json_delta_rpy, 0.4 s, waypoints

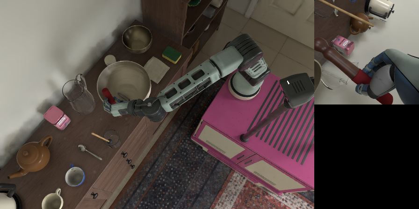R 706 581 265, 87 -30 -39, 30 95 -5, 20, tips 12 22 105, 17 55 105, 3 55 105, -10 55 102, -23 51 92. Camera 311 806 1267, 21 -30 -93, -82 -57 0

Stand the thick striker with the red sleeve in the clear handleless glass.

{"arm": {"position": {"x": -44.8, "y": 73.7, "z": -14.8}, "rotation": {"roll": -4.7, "pitch": -15.0, "yaw": -0.4}, "grip": 0.07, "thumb": {"thumb_x": -0.7, "thumb_y": 22.6, "thumb_z": -7.3}, "index": {"index_x": -0.1, "index_y": -12.6, "index_z": -4.0}, "middle": {"middle_x": 0.6, "middle_y": -5.6, "middle_z": -2.2}, "ring": {"ring_x": 0.5, "ring_y": -2.6, "ring_z": -0.5}, "little": {"little_x": 0.2, "little_y": 0.7, "little_z": -0.1}}}
